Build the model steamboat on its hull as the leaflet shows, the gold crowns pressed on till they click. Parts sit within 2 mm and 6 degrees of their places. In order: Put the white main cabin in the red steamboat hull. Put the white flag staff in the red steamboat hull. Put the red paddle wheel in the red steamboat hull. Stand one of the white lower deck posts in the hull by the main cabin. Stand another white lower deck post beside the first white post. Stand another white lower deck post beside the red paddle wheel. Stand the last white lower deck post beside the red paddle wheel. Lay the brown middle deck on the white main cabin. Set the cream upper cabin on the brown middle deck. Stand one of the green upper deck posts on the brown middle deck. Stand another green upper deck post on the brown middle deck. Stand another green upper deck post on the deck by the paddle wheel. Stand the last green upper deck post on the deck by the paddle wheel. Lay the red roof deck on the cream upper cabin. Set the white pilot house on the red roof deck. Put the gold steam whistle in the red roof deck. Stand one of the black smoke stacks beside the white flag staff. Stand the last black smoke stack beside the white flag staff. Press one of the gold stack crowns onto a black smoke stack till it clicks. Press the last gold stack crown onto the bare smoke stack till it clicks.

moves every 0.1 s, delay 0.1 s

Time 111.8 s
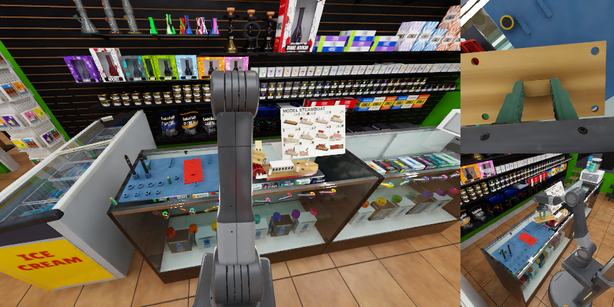C536 R512617416493599486408499538031e500526339 E504536

R556496487498483500500
R556496488498483499500
R555496487499483499500
R554497487499484500500
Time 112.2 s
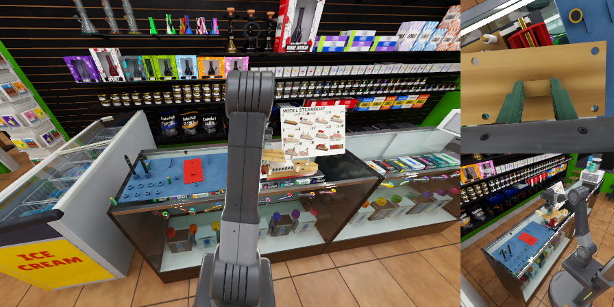C536 R536616410497598482401499515031e509526339 E504536

R553497488498484500500
R546500490498486499500
R536503492499489499500
R521509494500493499500
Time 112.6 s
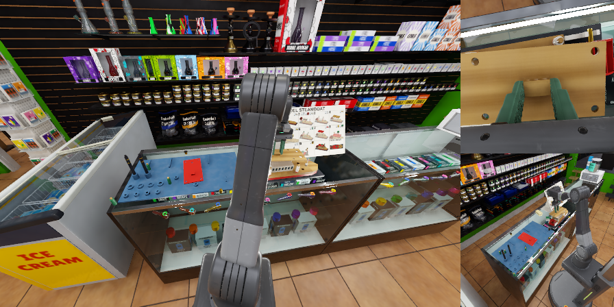C536 R558615406501598480400499492031e517528340 E504536

R509512497
R502508498
hold
R499499499
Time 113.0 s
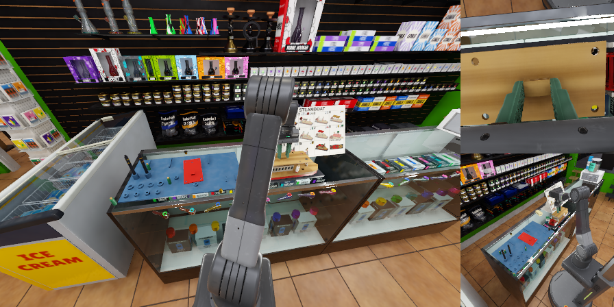C536 R564620404503598479401500485031e519529341 E504536

hold
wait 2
R498499500
hold
R498500500
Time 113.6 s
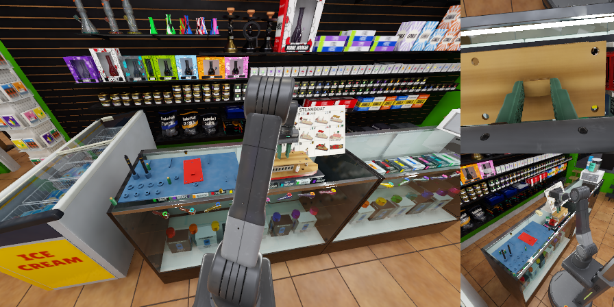C536 R563620404503598480401500485031e519529341 E504536

hold
R499499499
hold
R499500498
R499504497
R499507496500500499500
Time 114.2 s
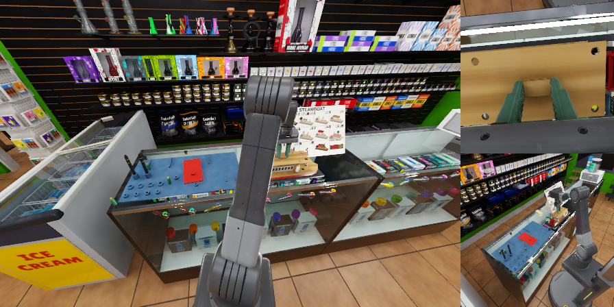C536 R563620404503598480401500485031e519529341 E504536

R500507497
R500505498
R500505499
R499506499
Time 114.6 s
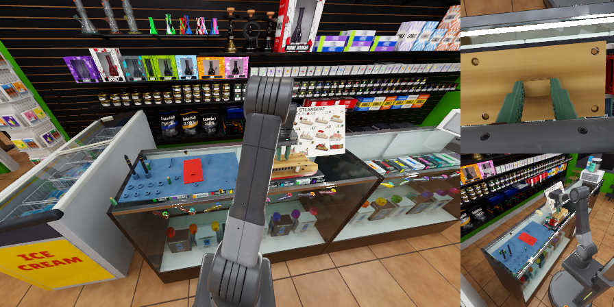C536 R563623403503598480401500485031e519529341 E504536

R499508499
R499507499
R499504499
hold
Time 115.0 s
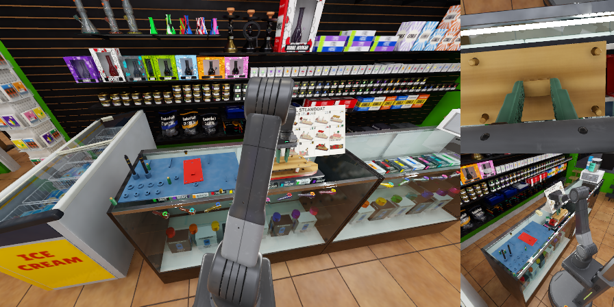C536 R563626404503598480401500485031e520530342 E504536

hold
R499502499500500500515
R499502499500500500509
hold
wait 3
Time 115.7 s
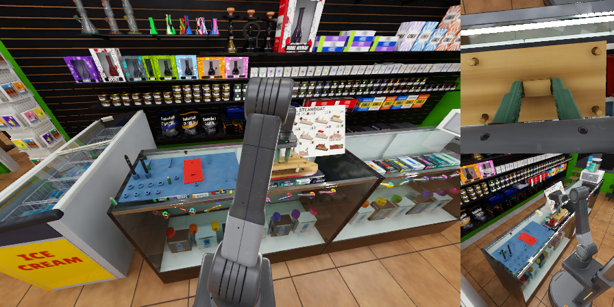C536 R563626404503598480401500485046e520530343 E504536

hold
hold
R499493500
R498486503
R495487513501501500500
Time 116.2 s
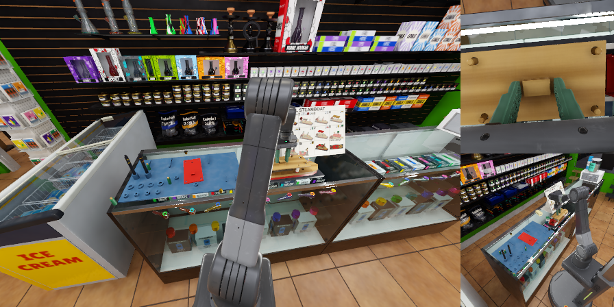C536 R563625404503598479401500485040e519530342 E504536

R491494524502503500500
R488501536503505500500
R485504544504506500522
R484506548505506501500
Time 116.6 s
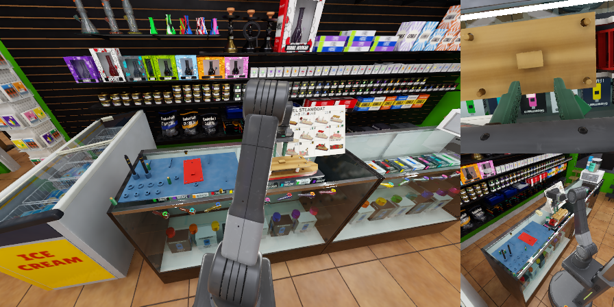C536 R560622414502598482401500489040e519533347 E504536

R483507549506506501500
R484507549506507500500
R484507549506507500500
R483507549506507500500
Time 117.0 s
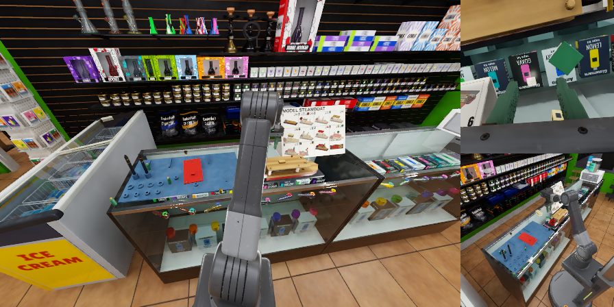C536 R553625435500599489400500499056e518543359 E504536

R484507549506507500500
R485507545505506500500
R488508538505505500500
R491510527504503500500
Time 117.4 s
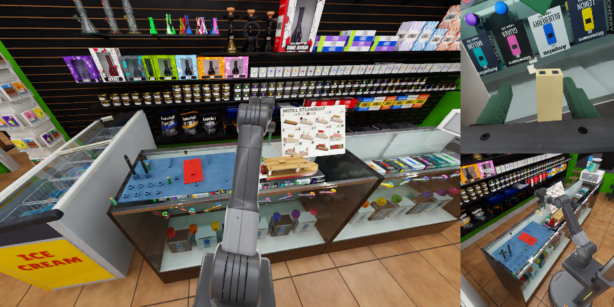C536 R547629456500600496400500509062e516556372 E504536

R494510516503502499500
R497506507
R499501501
hold
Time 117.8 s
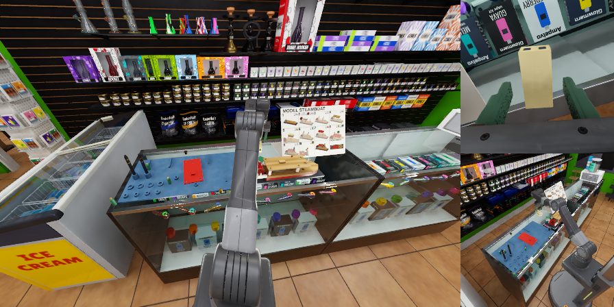C536 R544633464501600499401501513062e514563377 E504536

hold
hold
hold
R500507499500501501500
R500514499
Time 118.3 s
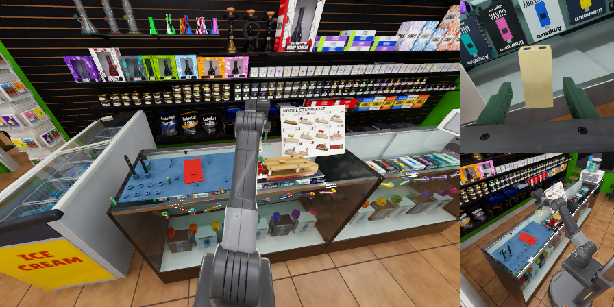C536 R544633464500600500401500513062e515563377 E504536

R500519499
R499517499
R500514499
R500510499
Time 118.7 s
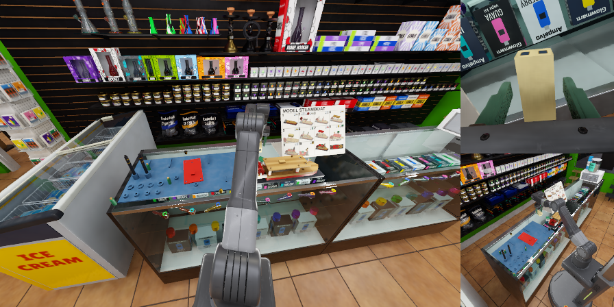C536 R544641464500600499401500513062e515564378 E504536

R500505499
hold
hold
R499499499500500500469
hold
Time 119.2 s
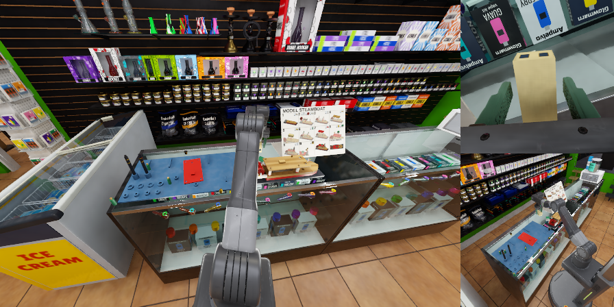C536 R544643464500600500401500513062e515565378 E504536

hold
hold
hold
hold
R500498499
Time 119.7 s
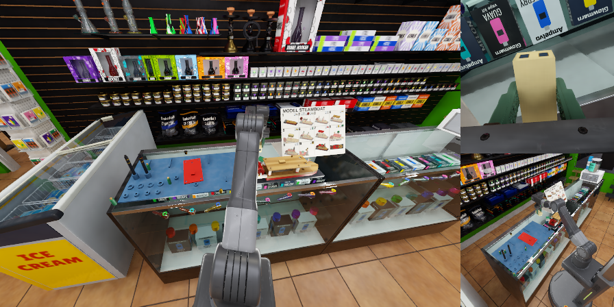C536 R544643464500600500401500513041e515565378 E504536

R500494499
R500490499
R500487499
R500487499
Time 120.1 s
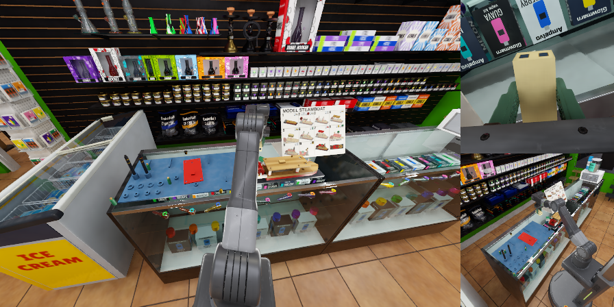C536 R544641464500600500401500513041e515565378 E504536

R500491498
hold
R499499499
hold
R500497499501502500500
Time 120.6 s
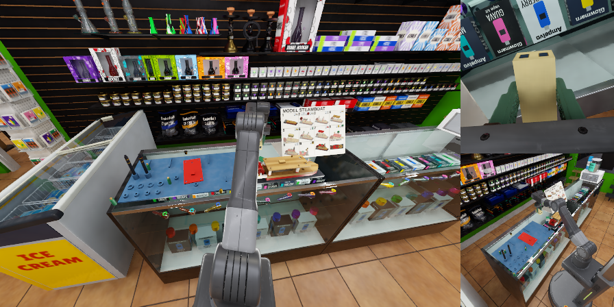C536 R544638464500600499401500513041e515564378 E504536

R501487495501507500500
R502477489500513500500
R504473481500517500500
R507474475500519500500
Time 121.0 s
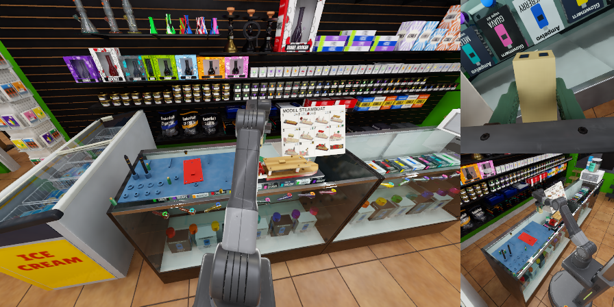C536 R545632461500600500404500526041e515560375 E504536

R509478470500519500500
R509482467499519500500
R509485465499519500500
R510487465500520500500
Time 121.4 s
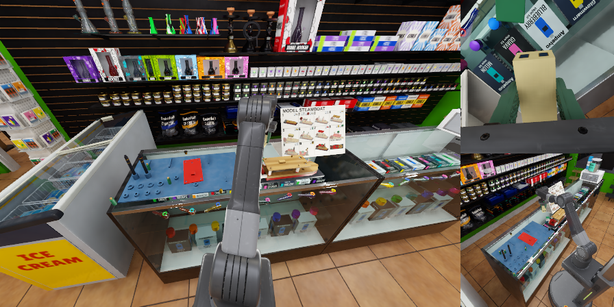C536 R549623449500600500415500553041e516548365 E504536

R510488464500520500500
R509490464500519500500
R510491464499519500500
R510491464499520500500
